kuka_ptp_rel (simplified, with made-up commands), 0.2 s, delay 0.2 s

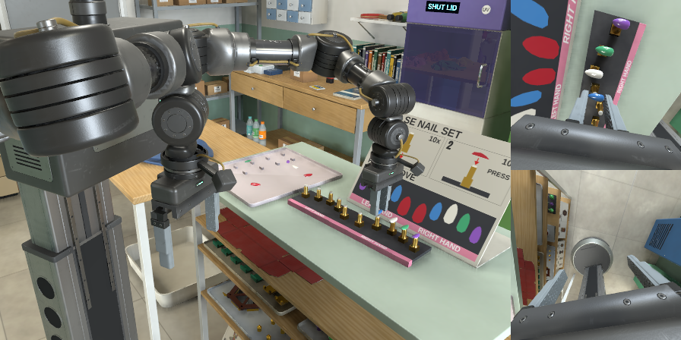R joints 103 20 -90 138 -84 12 -152, 362 -135 1097, 0 0 -100, 0 -100 0, 110. L joints 87 51 -107 86 -71 -1 -76, 529 429 930, 0 0 -100, -37 -93 0, 28. Torso joints 830. Base. Camera 754 -617 1489, -45 80 -40, 87 49 -1

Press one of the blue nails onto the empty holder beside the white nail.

R: PTP_REL {A1 0.00, A2 0.04, A3 0.01, A4 0.06, A5 0.01, A6 0.00, A7 0.03}
L: PTP_REL {A1 -0.73, A2 0.02, A3 0.01, A4 -0.35, A5 0.60, A6 -0.31, A7 0.33}
L: GRIP(22.3)
